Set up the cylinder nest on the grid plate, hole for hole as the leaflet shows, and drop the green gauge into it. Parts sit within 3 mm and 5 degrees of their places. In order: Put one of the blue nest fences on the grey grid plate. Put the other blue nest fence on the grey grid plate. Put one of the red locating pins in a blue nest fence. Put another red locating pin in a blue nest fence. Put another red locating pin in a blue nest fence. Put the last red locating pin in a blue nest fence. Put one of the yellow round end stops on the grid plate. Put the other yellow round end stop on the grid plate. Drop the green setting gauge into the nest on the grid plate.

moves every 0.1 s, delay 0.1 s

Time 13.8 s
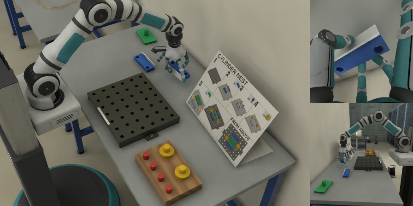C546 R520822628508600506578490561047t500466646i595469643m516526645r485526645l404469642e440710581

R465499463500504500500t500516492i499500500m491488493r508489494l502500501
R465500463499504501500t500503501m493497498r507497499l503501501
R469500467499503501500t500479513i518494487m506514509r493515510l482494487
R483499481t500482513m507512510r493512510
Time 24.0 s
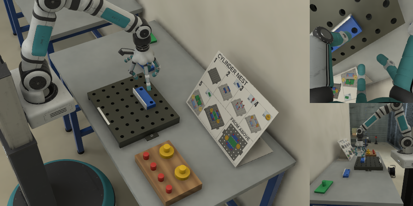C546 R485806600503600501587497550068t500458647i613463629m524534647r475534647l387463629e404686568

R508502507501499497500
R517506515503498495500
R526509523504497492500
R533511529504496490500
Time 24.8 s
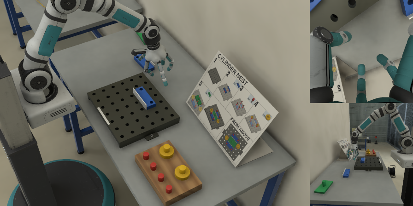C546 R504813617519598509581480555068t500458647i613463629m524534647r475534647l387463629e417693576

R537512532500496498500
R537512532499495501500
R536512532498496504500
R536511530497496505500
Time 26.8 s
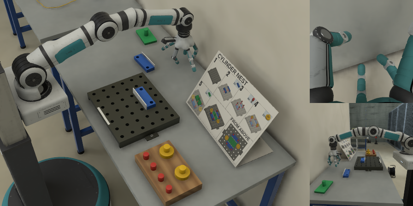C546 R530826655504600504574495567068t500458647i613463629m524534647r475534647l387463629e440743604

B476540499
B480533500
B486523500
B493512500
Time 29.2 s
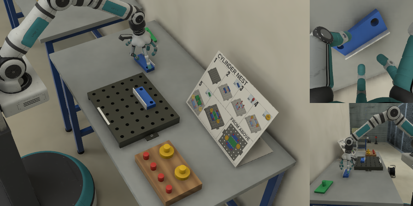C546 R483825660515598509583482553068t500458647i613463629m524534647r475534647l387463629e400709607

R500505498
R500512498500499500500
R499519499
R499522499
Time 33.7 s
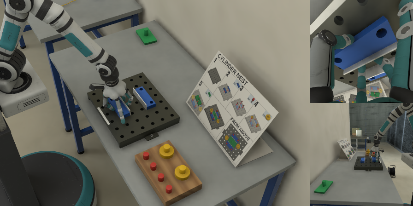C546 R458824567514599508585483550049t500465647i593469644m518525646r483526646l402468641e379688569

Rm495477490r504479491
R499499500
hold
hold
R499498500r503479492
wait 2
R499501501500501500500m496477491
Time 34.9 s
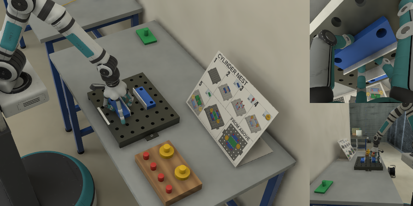C546 R458825568513599508586484549049t500465647i593469644m518525646r482525646l402468641e380688569

R499501499
hold
R499500500
Rr501479492
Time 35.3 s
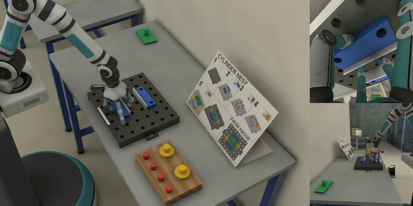C546 R458826568513599508586484549049t500465647i593469644m518525646r482525646l402468641e381689569

hold
Rt500523489m494484493r504486494
R499500500500500500500t500508497m499494498r500494498l499500500
Rt500499500m501500500r499500500
Rm501500500
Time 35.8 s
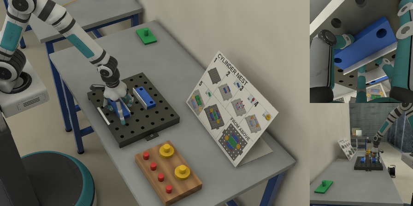C546 R458826568513599508586485549050t500465647i593469644m518526646r482526646l402468641e381689569

Rm501500500r499500500
Rt500499500m501500500r499500500l501500501
Rt500497500m503501500r498502500
Rt500493500i506498496m507506500r495506500l496498497
Ri511497493m508508500r493507500l493498495
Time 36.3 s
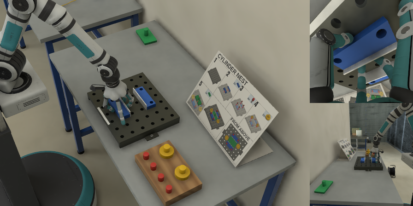C546 R458826568513599508586485549055t500462647i593469644m519528647r481528646l402468641e381689569

Rt500498500i515496490m504506500r496505501l489496491
Rt500501500i511497492m501502500l491497492
Ri508497493l495498496
Ri505498495r500499500l496499496
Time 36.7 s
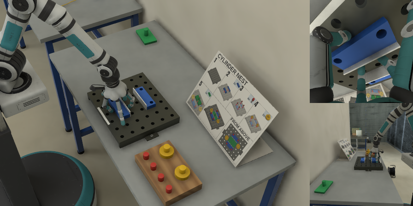C546 R458826568513599508586485549070t500457647i607466635m525535647r475535647l395465636e381689569

R499492499i504498496
R499483499l496499497
R500474497
R502470493
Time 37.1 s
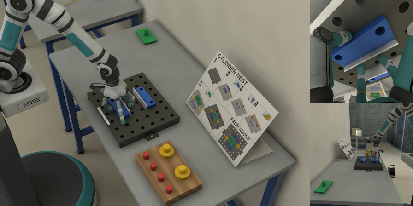C546 R458823568513599508586484549069t500458647i612463630m525534647r475534647l394465635e379688569

R506469485l496499497
R508470479l496499496
R508476481l496499496
R505484487
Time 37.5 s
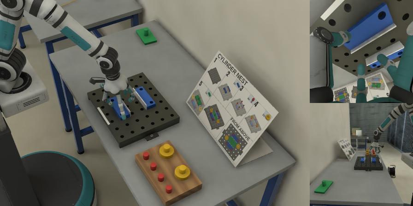C546 R460810562514599508586484549069t500458647i613463629m525534647r475534647l390464632e372685569

R502493493
hold
hold
hold
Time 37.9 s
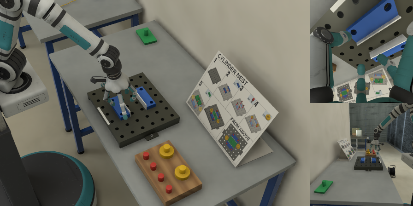C546 R462806559513599508586484549069t500458647i613463629m525534647r475534647l387463629e371685568

hold
Rr500501500
Rt500493502i497502503m504505502r496506502l504501504
Rt500481504i488504510m513518504r487518504l512504510
Rt500463502i479507515m520528502r478530502l521507515
Rt500461498i477507514m522530498r477531498l523507514
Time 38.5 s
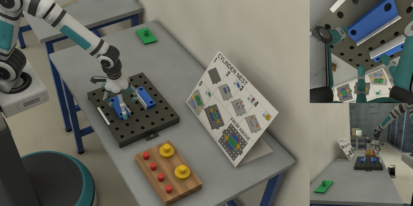C546 R462806559513599508586484549097t500444650i606466635m533545650r467546651l394466635e371685568

Rt500474496m516522496r484522496
Rt500488496r492511496
Ri497501501l503501501
hold
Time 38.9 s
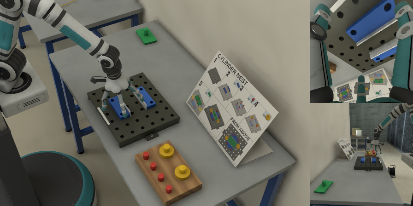C546 R462806559513599508586484549158t500411647i587472646m552572647r447572647l413472646e371685568

Rt500504500i500500499m501501498r499502498l500500499
Rt500516505i490504504m493491504r507490504l509503503
Rt500525507i485505505m490487505r509487505l515505505
Rt500525505i485505504m490487504r509487504l515505504
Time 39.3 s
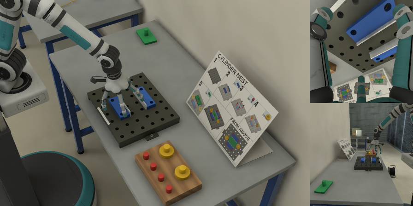C546 R462806559513599508586484549150t500420650i581474648m550568648r450569648l418473648e371685568

Rt500526503i484505503m490487503r510487503l515505503
Rt500523500i484505502m490487502r510487502l515505502
Rt500518499i484505501m491487501r510487501l515505501
Rt500513498i484505501m491487501r510487501l515505501
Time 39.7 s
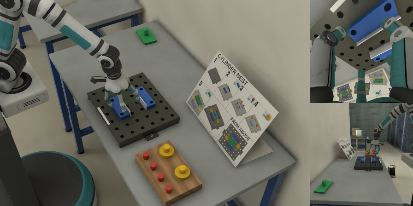C546 R462806559513599508586484549101t500453653i561480652m537552653r462552652l438480652e371685568

Rt500510497i485505500m491487500r510487500l515505500
Rt500509496i485505499m491487499r509487499l515505499
Rt500509495i485505498m491487498r509487498l515505498
Ri485505497m491487497r509487497l515505497
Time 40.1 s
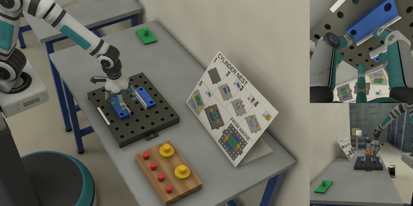C546 R462806559513599508586484549066t500467649i543486652m526536652r474536652l456485652e371685568

Ri485505496m491488496r509487496l515505496
R500499498500501500500t500503500i488504496m493490496r508490496l512504496
R504501489499507498500t500502499i490503496m494491496r507491496l509503496
R509503477498513497500t500506498i489504495m493490495r507490495l511504496
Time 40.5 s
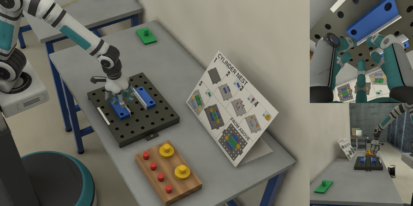C546 R462806558514599508587484547039t500472647i526492648m516522648r484522648l473491647e372685568

R514505466498520495500t500502500i498501499m499499499r501498499l501501500
R517506458498525493500i502499501r498502501l500500501
R518506455498527492500
R519506454499527492500
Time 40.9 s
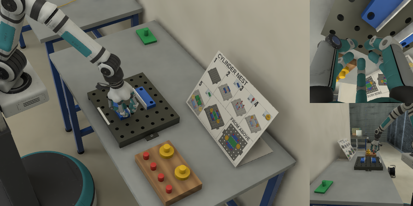C546 R469809543523597499596478519032t500475647i522493646m514519646r486519646l477493646e375687565

R519506454500526492500
R519506454501526493500
R519506455502526494500
R519506455504526495500
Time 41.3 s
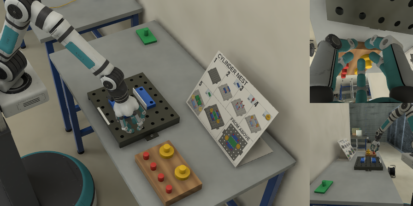C546 R478812523530595490593468481033t500475647i523492647m514519646r485520647l477492647e382690559

R519506455504525495500
R518506457504524495500
R514504466503519496500
R509502477502513497500
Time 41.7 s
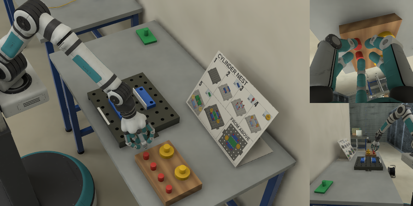C546 R486815504532594485577466447033t500475647i523492647m514519646r485520647l477492647e390697551

R504500489501507498500
hold
hold
hold
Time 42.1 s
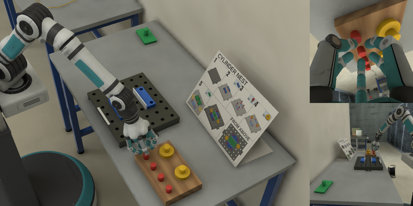C546 R488815499532593484572465440033t500475647i523492647m514519646r485520647l477492647e393699548

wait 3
R498499501
hold
R499499501
hold
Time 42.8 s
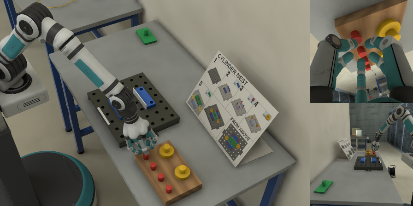C546 R488815500532593484572465440033t500475647i523492647m514519646r485520647l477492647e393699548

hold
R500505500
R500512500
R500519500500500501500
R499522500
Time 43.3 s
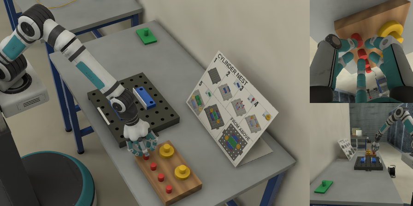C546 R488819500532593484572465440033t500475647i523492647m514519646r485520647l477492647e394700547

R499519501
R499512501
hold
R499500500
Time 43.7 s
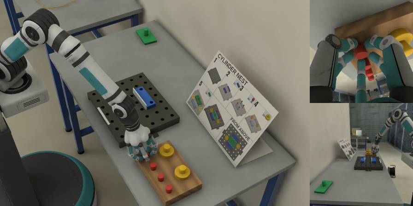C546 R489827500531594484572466440033t500476646i523492647m514519646r485520647l477492647e398704546

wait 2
Rt500503500i497501500m498498500r502497500l503501500
Rt500505500i495502500m497497500r503496500l505502500
Rm497496500r503496500
Rt500505500i495502500m497496500r503496500l505502500
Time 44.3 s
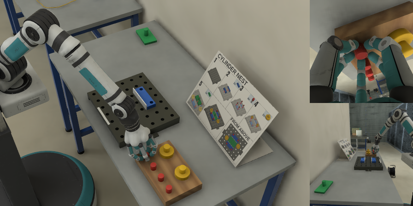C546 R489827499531594484572466440027t500479647i520493647m512518646r487517647l480493647e398704546

Rt500505500i495502500m498496500r503496500l505502500
Rt500499500i495502500m500499500r501499500l501500500
Rt500504498i496501497m497496497r503496497l505501497
Rt500510495i488504493m492489493r508489493l513504493
